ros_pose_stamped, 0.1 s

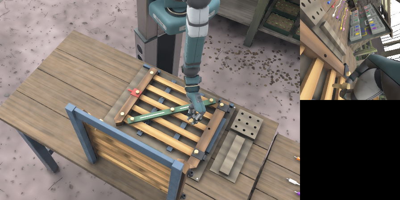R 497 -221 112, 14 -46 -88, 99 4 14, 6, tips 16 32 124, 15 61 125, 7 45 63. Base. Camera 982 -746 1397, -45 28 -85, 54 84 0
pose: {position: {x: 0.4974, y: -0.2214, z: 0.1120}, orientation: {x: 0.683, y: 0.687, z: -0.118, w: 0.218}}
gripper: {position: 0.0056}
thumb: {thumb_x: 0.0158, thumb_y: 0.0324, thumb_z: 0.1243}
index: {index_x: 0.0155, index_y: 0.0607, index_z: 0.1253}
middle: {middle_x: 0.0067, middle_y: 0.0454, middle_z: 0.0629}
base: {forward: 0.0000, left: 0.0000, turn_left: 0.000}

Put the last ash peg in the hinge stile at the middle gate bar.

pose: {position: {x: 0.5269, y: -0.1845, z: 0.1114}, orientation: {x: 0.609, y: 0.743, z: -0.139, w: 0.241}}
gripper: {position: 0.0000}
thumb: {thumb_x: 0.0164, thumb_y: 0.0391, thumb_z: 0.1227}
index: {index_x: 0.0165, index_y: 0.0533, index_z: 0.1232}
base: {forward: 0.0001, left: 0.0000, turn_left: 0.000}
